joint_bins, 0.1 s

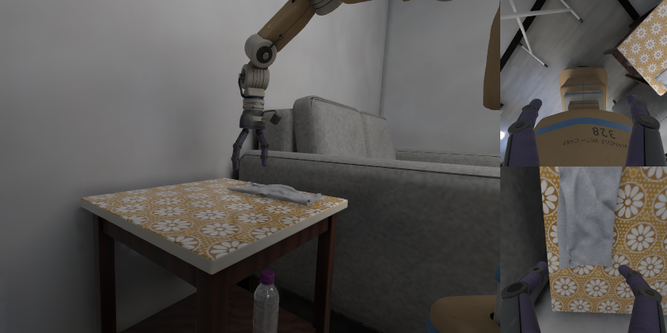R joints -31 118 -13 79 -34 29 58, 313 -657 574, 1 -1 -100, 70 71 0, 111, tips 0 -64 146, 0 64 147. L joints 170 -11 -104 83 -66 70 -79, 284 -10 919, 0 0 -100, 0 -100 0, 126, tips 0 75 146, 0 -74 147. Torso joints 209. Camera 386 97 650, -9 -99 -11, -100 9 3

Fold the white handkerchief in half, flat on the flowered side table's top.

112 129 137 121 135 128 127 238 128 128 128 128 128 128 128 128 128 128 128 128 128 255 128 128 128 128 128 128 128
